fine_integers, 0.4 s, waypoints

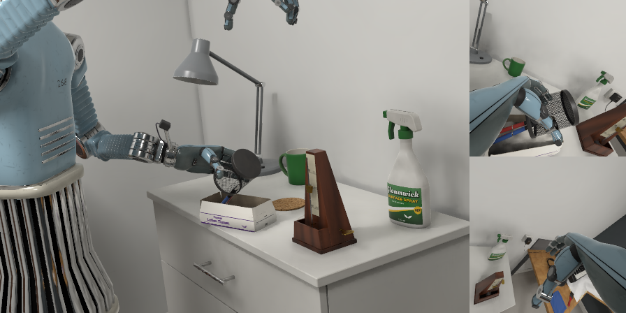R 599 4 510, 0 0 -100, 100 0 0, 108, tips 16 23 126, 25 155 127, 7 155 127, -11 156 122, -28 156 103. L 446 227 133, 72 -55 -42, -56 -82 11, 84, tips 18 -30 126, 26 -132 130, 7 -130 130, -11 -129 124, -28 -156 103. Camera 936 -1377 571, -28 93 -23, 96 27 -10
59856,430,51045,-22204,-22223,12,10800,1608,2282,12634,2492,15525,12730,655,15509,12731,-1141,15581,12247,-2804,15588,10298,44644,22725,13308,22722,-6110,13956,8439,1780,-3026,12630,2566,-13229,12954,677,-13003,12978,-1131,-12919,12406,-2795,-15580,10304

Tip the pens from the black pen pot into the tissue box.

59874,402,51037,-22204,-22222,6,10800,1608,2282,12634,2493,15526,12730,655,15507,12731,-1141,15580,12247,-2805,15589,10297,46430,21920,13718,22600,-6202,14093,6911,1744,-3604,12751,2560,-13008,12986,677,-12461,12942,-1124,-12672,12390,-2797,-15576,10308
